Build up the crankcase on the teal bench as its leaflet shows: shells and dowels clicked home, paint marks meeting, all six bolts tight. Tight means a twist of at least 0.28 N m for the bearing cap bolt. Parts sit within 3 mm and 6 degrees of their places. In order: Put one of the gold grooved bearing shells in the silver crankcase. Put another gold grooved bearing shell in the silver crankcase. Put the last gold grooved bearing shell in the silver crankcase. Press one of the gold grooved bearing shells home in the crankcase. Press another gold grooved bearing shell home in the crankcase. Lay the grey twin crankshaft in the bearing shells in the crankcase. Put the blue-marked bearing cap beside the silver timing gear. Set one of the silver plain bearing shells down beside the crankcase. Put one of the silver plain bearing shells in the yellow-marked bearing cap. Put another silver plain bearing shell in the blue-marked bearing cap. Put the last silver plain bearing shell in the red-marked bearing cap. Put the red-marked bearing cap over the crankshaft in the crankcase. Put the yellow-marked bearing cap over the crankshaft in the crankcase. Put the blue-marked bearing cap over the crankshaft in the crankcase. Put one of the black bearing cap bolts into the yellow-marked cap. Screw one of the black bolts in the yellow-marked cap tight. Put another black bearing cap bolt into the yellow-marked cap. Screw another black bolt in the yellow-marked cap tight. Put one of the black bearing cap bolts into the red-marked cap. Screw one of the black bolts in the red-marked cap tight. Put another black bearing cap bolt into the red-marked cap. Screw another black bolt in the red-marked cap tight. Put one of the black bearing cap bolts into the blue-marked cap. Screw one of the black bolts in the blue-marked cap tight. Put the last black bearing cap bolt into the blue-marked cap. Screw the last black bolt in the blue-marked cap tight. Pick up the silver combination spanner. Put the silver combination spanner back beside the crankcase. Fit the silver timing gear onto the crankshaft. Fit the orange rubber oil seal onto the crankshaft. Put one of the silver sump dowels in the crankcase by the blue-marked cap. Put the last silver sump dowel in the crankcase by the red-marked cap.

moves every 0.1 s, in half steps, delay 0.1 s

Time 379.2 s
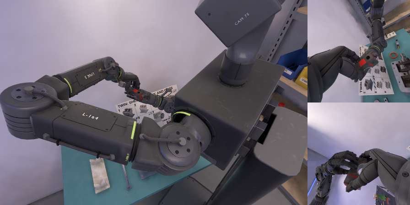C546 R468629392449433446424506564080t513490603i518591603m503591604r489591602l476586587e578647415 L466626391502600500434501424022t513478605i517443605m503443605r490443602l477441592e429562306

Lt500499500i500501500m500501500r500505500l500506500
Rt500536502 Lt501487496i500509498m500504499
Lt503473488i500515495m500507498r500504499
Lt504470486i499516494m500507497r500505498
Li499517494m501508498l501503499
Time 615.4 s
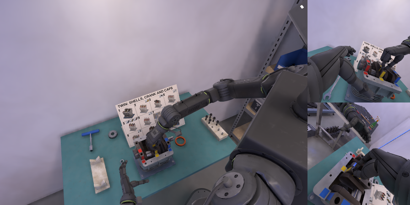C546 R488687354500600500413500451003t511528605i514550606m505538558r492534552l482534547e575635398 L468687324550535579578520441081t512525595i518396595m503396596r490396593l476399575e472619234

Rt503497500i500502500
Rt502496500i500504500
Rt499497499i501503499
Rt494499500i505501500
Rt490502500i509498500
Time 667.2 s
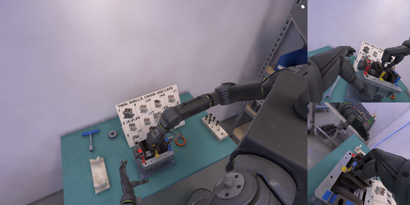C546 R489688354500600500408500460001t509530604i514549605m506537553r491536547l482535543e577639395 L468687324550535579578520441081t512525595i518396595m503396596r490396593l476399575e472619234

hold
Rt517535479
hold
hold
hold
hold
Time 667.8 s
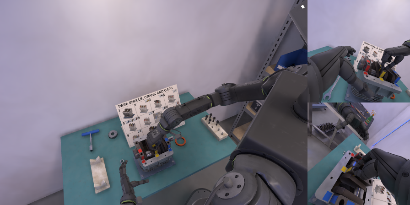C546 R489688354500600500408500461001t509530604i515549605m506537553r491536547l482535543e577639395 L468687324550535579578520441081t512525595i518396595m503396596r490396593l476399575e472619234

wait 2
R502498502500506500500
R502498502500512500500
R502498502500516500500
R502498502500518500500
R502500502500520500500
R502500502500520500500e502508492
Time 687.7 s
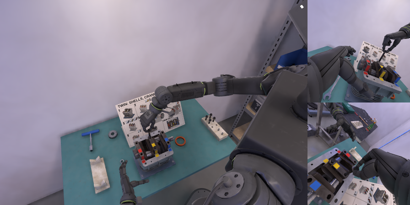C546 R482672369500600500415500447002t513529604i513551605m506538553r492535547l482535543e572631400 L468687324550535579578520441081t512525595i518396595m503396596r490396593l476399575e473619234

R502506500
R502504500
R502506500
R504506500
R504510502
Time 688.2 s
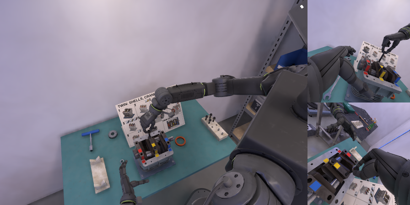C546 R481674369500600500415500447002t513529604i513551605m506538553r492535547l482535543e572631400 L468687324550535579578520441081t512525595i518396595m503396596r490396593l476399575e473619234

R504510502
R504512502
R504512502
R504512502
R504512502
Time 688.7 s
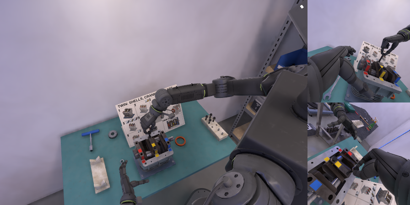C546 R482676369500600500415500447002t513529604i513551605m506538553r492535547l482535543e573632399 L468687324550535579578520441081t512525595i518396595m503396596r490396593l476399575e473619234

R504512502
R504512502
R504514502
R504514500
R502514500
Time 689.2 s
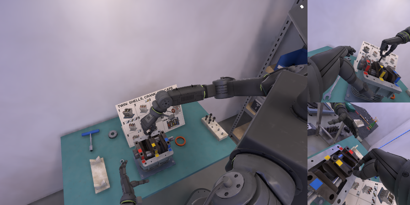C546 R482679370500600500415500447002t513529604i513551605m506538553r492535547l482535543e573633399 L468687324550535579578520441081t512525595i518396595m503396596r490396593l476399575e473619234

R502512500
R502512500
R504512500
R504512500
R504512500
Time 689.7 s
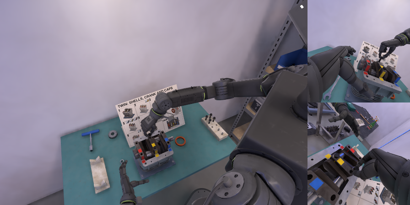C546 R482682370500600500415500447002t513529604i513551605m506538553r492535547l482535543e573634398 L468687324550535579578520441081t512525595i518396595m503396596r490396593l476399575e473619234

R502514500
R502514500
R504514500
R504512500
R504512500
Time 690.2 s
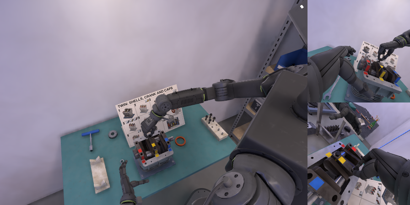C546 R482686370500600500415500447002t513529604i513551605m506538553r492535547l482535543e573635397 L468687324550535579578520441081t512525595i518396595m503396596r490396593l476399575e473619234

R504510500
hold
R504498500
hold
hold
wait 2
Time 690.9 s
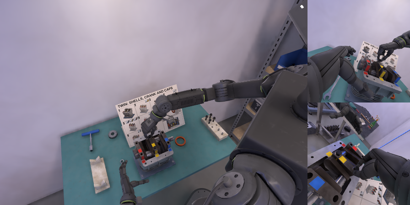C546 R482687369500600500415500447002t512529604i513551605m506538553r492535547l482535543e573635396 L468687324550535579578520441081t512525595i518396595m503396596r490396593l476399575e472619234

hold
Rt501509497i501491497
Rt500500499i500500499m500500501r500500501l500500501
Rt500495500i500505500m500500502r500499502
Rt498496500i503504500m500500503r500499502l500499502
Rt493499500i506501500r500499502
Rt490503500i509497500m500500502l501500502
Rt490505500i508495500r500500501
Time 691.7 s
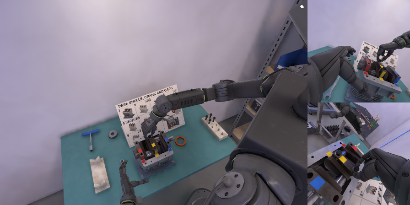C546 R482687369500600500415500447008t508526604i517554605m506538556r492534549l482534545e573635396 L468687324550535579578520441081t512525595i518396595m503396596r490396593l476399575e473619234

Rt496506500i504494500m500500501r500500501
Rt503508500i499492499m500500501r500500501l500500501
Rt508510499i495490498
Rt508509498i495490497r500500501
Rt508506499i496493498m500500501
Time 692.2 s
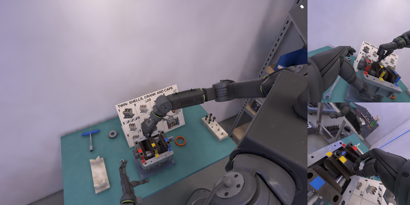C546 R482687369500600500415500447000t504533604i521547605m506538557r492534551l482534547e573635396 L468687324550535579578520441081t512525595i518396595m503396596r490396593l476399575e473619234

Rt509505499
Ri497493497
Rt509507497i497493496
Rt509508497i496492496
hold
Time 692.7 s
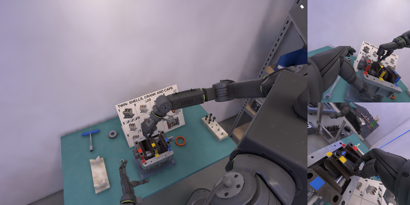C546 R482687369500600500415500447000t506531605i519549605m506538558r492534551l482534547e573635396 L468687324550535579578520441081t512525595i518396595m503396596r490396593l476399575e472619234

Rt508510497i497491497
hold
Rt506511496l500499501
Rt502498500i499502500
Rt502495500i500504500
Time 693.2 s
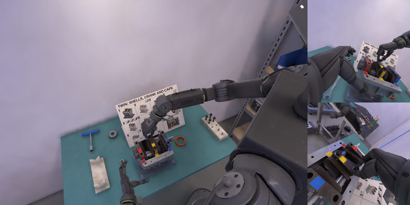C546 R482687370500600500415500447002t512529605i513551605m506538558r492534552l482534547e573635396 L468687324550535579578520441081t512525595i518396595m503396596r490396593l476399575e473619234

Rt500496499
Rt495498499i504502499
Rt490501500i508498500
Rt489504500i510496500
Rt493506500i507494500
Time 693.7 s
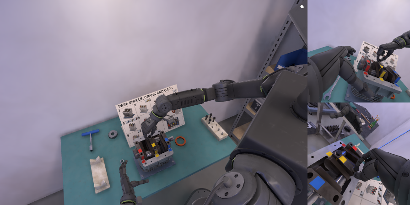C546 R482687370500600500415500447008t508525604i517554605m506538558r492534552l482533548e573635396 L468687324550535579578520441081t512525595i518396595m503396596r490396593l476399575e473619234

Rt500508500i501493499
Rt506510499i496491498
Rt509510499i495490497
Rt509506499i496493498
hold
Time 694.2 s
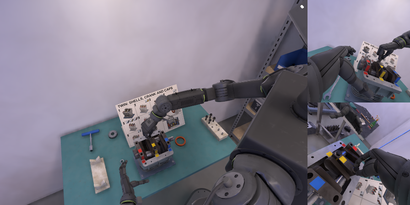C546 R482687369500600500415500447000t504533604i521547605m506538558r492534552l482533548e573635396 L468687324550535579578520441081t512525595i518396595m503396596r490396593l476399575e473619234

Rt509506498i497493497
Ri496493497
Rt508507497i496492496
Rt509508497
Ri497491496
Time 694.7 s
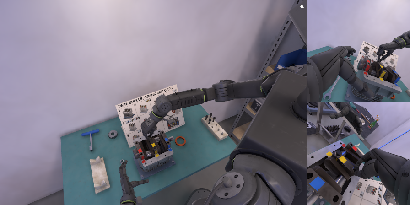C546 R482687369500600500415500447001t507531605i517550605m506538558r492534552l482533548e573635396 L468687324550535579578520441081t512525595i518396595m503396596r490396593l476399575e473619234

Rt507510497
Rt507511497
Rt502499500i500501500
Rt502496500i500504500
hold
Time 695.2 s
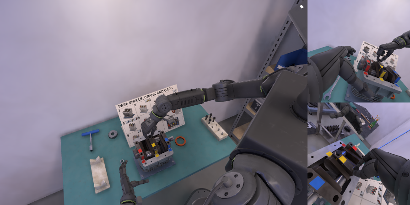C546 R482687370500600500415500447003t512529605i513552605m506538558r492534552l482533548e573635396 L468687324550535579578520441081t512525595i518396595m503396596r490396593l476399575e472619234

Rt497497500i502502500
Rt492500500i507500500
Rt489503500i510497500
Rt490505500i509495500
Rt496507499i503494499
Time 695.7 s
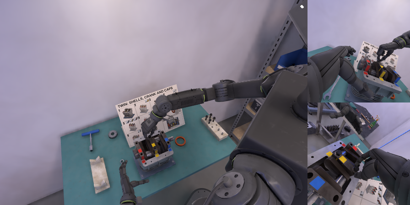C546 R482687370500600500415500447006t504527605i522553605m506538558r492534552l482533548e573635396 L468687324550535579578520441081t512525595i518396595m503396596r490396593l476399575e473619234

Rt504509498i498491498
Rt509511498i495490497
Rt509506499
Ri496493498
Rt508505499
